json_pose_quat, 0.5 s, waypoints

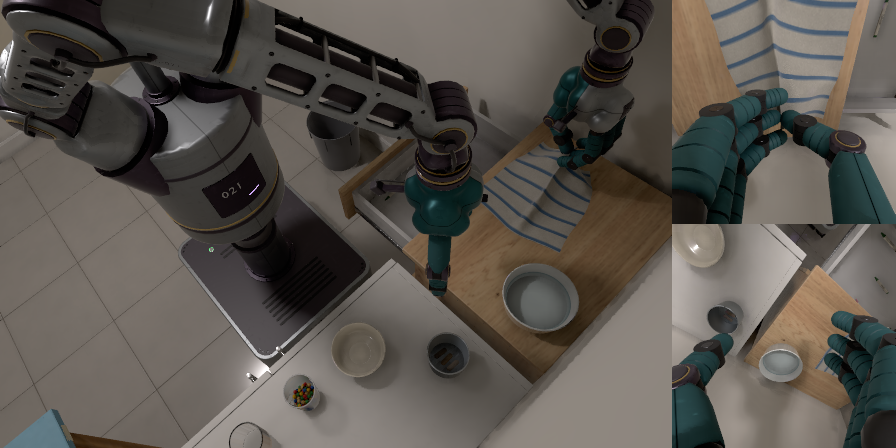R 659 209 374, 5 1 -100, -60 80 -2, 148, tips 0 -95 232, 37 82 234, 0 82 234, -37 82 234. L 665 652 252, 1 0 -100, -100 0 -1, 0, tips 0 9 229, 37 -7 232, 0 -17 235, -37 -6 232. Camera 925 -135 1220, -46 22 -86, 65 74 -15
{"right": {"position": [0.659, 0.209, 0.374], "rotation": [0.026, -0.318, 0.948, -0.001], "gripper": 0.148, "thumb": [0.000, -0.095, 0.232], "index": [0.037, 0.082, 0.234], "middle": [0.000, 0.082, 0.234], "ring": [-0.037, 0.082, 0.234]}, "left": {"position": [0.665, 0.652, 0.252], "rotation": [0.005, -0.706, 0.708, -0.003], "gripper": 0.000, "thumb": [0.000, 0.009, 0.229], "index": [0.037, -0.007, 0.232], "middle": [0.000, -0.017, 0.235], "ring": [-0.037, -0.006, 0.232]}}

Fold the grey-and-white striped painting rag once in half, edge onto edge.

{"right": {"position": [0.669, 0.265, 0.356], "rotation": [0.048, -0.485, 0.873, 0.001], "gripper": 0.109, "thumb": [0.000, -0.075, 0.232], "index": [0.037, 0.059, 0.234], "middle": [0.000, 0.059, 0.234], "ring": [-0.037, 0.059, 0.234]}, "left": {"position": [0.674, 0.643, 0.312], "rotation": [0.001, -0.706, 0.708, -0.002], "thumb": [0.000, 0.003, 0.226], "middle": [0.000, -0.007, 0.232]}}
